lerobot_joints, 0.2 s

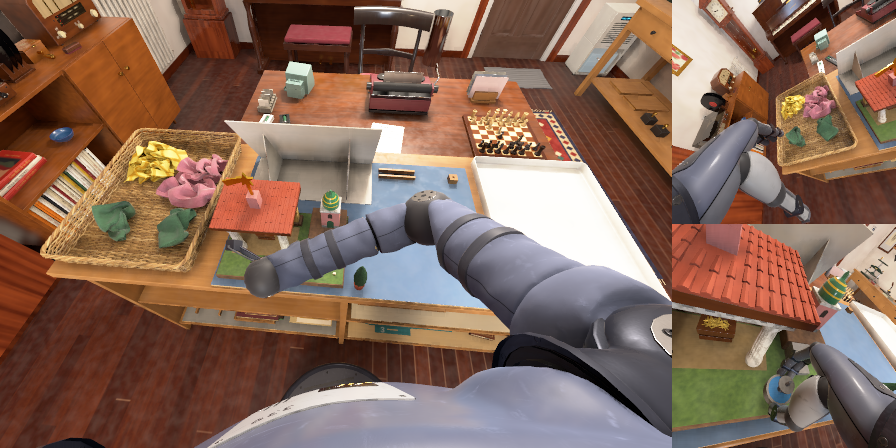R joints 58 3 -104 92 28 -102 145, 437 34 64, 11 11 -99, 71 -71 -1, 37, tips 15 19 124, 23 71 125, 6 71 125, -10 43 56, -22 42 51. L joints 7 73 38 117 80 -103 16, 398 463 464, 0 0 -100, -100 0 0, 96, tips 15 12 123, 21 -106 124, 4 -106 125, -13 -107 122, -28 -104 102. Torso joints 833. Base. Head -11 56. Camera 120 -14 712, 55 -11 -83, -20 -98 0
{"right_j1.pos": 58.2, "right_j2.pos": 3.3, "right_j3.pos": -104.2, "right_j4.pos": 91.6, "right_j5.pos": 28.1, "right_j6.pos": -101.5, "right_j7.pos": 144.5, "right_grip.pos": 39, "right_thumb_x.pos": 14.6, "right_thumb_y.pos": 18.8, "right_thumb_z.pos": 124.1, "right_index_x.pos": 23.5, "right_index_y.pos": 71.4, "right_index_z.pos": 125.3, "right_middle_x.pos": 6.3, "right_middle_y.pos": 71.0, "right_middle_z.pos": 125.0, "right_ring_x.pos": -10.1, "right_ring_y.pos": 43.1, "right_ring_z.pos": 55.9, "right_little_x.pos": -21.7, "right_little_y.pos": 41.6, "right_little_z.pos": 51.0, "left_j1.pos": 6.6, "left_j2.pos": 72.6, "left_j3.pos": 38.5, "left_j4.pos": 117.3, "left_j5.pos": 79.7, "left_j6.pos": -102.8, "left_j7.pos": 16.2, "left_grip.pos": 100, "left_thumb_x.pos": 15.0, "left_thumb_y.pos": 12.0, "left_thumb_z.pos": 123.1, "left_index_x.pos": 21.1, "left_index_y.pos": -105.6, "left_index_z.pos": 124.2, "left_middle_x.pos": 4.0, "left_middle_y.pos": -106.2, "left_middle_z.pos": 125.3, "left_ring_x.pos": -12.6, "left_ring_y.pos": -106.9, "left_ring_z.pos": 121.5, "left_little_x.pos": -28.1, "left_little_y.pos": -104.4, "left_little_z.pos": 102.2, "t1.pos": 832.8, "forward.pos": 0.0, "left.pos": 0.0, "turn_left.pos": 0.0, "pan.pos": -11.5, "tilt.pos": 56.1}

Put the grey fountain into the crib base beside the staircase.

{"right_j1.pos": 57.9, "right_j2.pos": 3.8, "right_j3.pos": -103.8, "right_j4.pos": 92.1, "right_j5.pos": 28.1, "right_j6.pos": -101.3, "right_j7.pos": 145.0, "right_grip.pos": 24, "right_thumb_x.pos": 15.6, "right_thumb_y.pos": 30.8, "right_thumb_z.pos": 122.1, "right_index_x.pos": 22.7, "right_index_y.pos": 65.7, "right_index_z.pos": 124.3, "right_middle_x.pos": 6.3, "right_middle_y.pos": 65.6, "right_middle_z.pos": 123.4, "right_ring_x.pos": -10.2, "right_ring_y.pos": 43.4, "right_ring_z.pos": 55.7, "right_little_x.pos": -21.0, "right_little_y.pos": 41.0, "right_little_z.pos": 51.5, "left_j1.pos": 6.6, "left_j2.pos": 72.6, "left_j3.pos": 38.5, "left_j4.pos": 117.3, "left_j5.pos": 79.7, "left_j6.pos": -102.8, "left_j7.pos": 16.2, "left_grip.pos": 100, "left_thumb_x.pos": 15.0, "left_thumb_y.pos": 12.0, "left_thumb_z.pos": 123.1, "left_index_x.pos": 21.1, "left_index_y.pos": -105.6, "left_index_z.pos": 124.2, "left_middle_x.pos": 4.0, "left_middle_y.pos": -106.2, "left_middle_z.pos": 125.3, "left_ring_x.pos": -12.6, "left_ring_y.pos": -106.9, "left_ring_z.pos": 121.5, "left_little_x.pos": -28.2, "left_little_y.pos": -104.4, "left_little_z.pos": 102.2, "t1.pos": 832.8, "forward.pos": 0.0, "left.pos": 0.0, "turn_left.pos": 0.0, "pan.pos": -11.5, "tilt.pos": 56.1}
